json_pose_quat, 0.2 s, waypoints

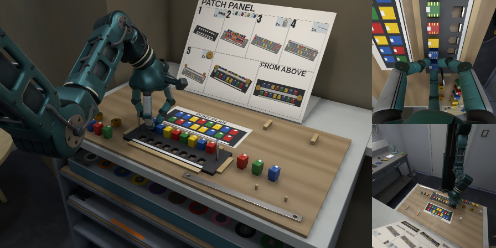R 537 -129 46, 0 0 -100, -53 85 0, 14, tips 0 -17 151, 15 9 151, -10 6 148. Base. Camera -177 -289 464, 86 9 -51, 11 -99 0
{"arm": {"position": [0.537, -0.129, 0.046], "rotation": [0.000, 0.274, -0.962, 0.000], "gripper": 0.014, "thumb": [0.000, -0.017, 0.151], "index": [0.015, 0.009, 0.151], "middle": [-0.010, 0.006, 0.148]}, "base": [0.000, 0.000, 0.000]}

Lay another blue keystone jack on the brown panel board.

{"arm": {"position": [0.537, -0.128, 0.049], "gripper": 0.000, "thumb": [0.000, 0.005, 0.138], "index": [-0.012, -0.008, 0.131], "middle": [0.009, -0.006, 0.135]}}
